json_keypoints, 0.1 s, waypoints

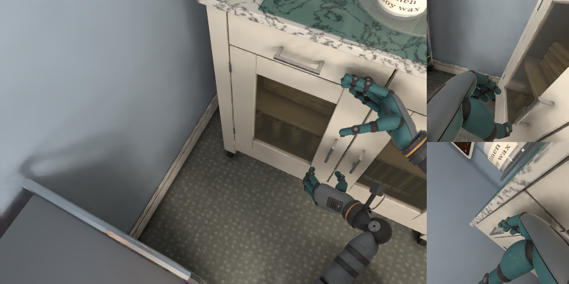R 536 -18 838, 46 89 0, 88 -45 12, 96, tips 15 -12 123, 21 106 124, 4 106 125, -13 107 122, -28 104 102. L 516 -37 485, 75 -35 -57, -43 -90 -1, 54, tips 15 -13 125, 21 -83 126, 4 -81 125, -12 -81 121, -28 -89 109. Camera 237 297 1475, 43 -5 -90, -29 -95 -8
{"right": {"points": [481.6, -125.1, 837.1, 485.2, 8.0, 830.8, 587.7, -44.7, 844.3], "thumb": [14.9, -11.9, 123.1], "index": [21.1, 105.6, 124.2], "middle": [3.9, 106.2, 125.3], "ring": [-12.6, 106.7, 121.6], "little": [-28.1, 104.3, 102.2]}, "left": {"points": [426.8, 5.1, 553.2, 500.7, -70.2, 485.0, 532.2, -3.2, 485.5], "thumb": [15.0, -12.7, 124.6], "index": [20.8, -82.6, 125.7], "middle": [4.2, -80.9, 125.3], "ring": [-12.3, -81.0, 121.5], "little": [-27.7, -88.7, 109.4]}}

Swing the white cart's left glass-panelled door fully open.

{"right": {"points": [481.4, -124.0, 837.1, 484.9, 9.1, 830.8, 587.4, -43.6, 844.4]}, "left": {"points": [427.7, 0.8, 549.9, 502.1, -72.0, 481.2, 531.3, -10.2, 481.3], "thumb": [15.0, -12.5, 124.6], "index": [20.8, -80.2, 125.8], "middle": [4.2, -79.8, 125.3], "ring": [-12.3, -80.5, 121.5], "little": [-27.9, -88.1, 108.9]}}
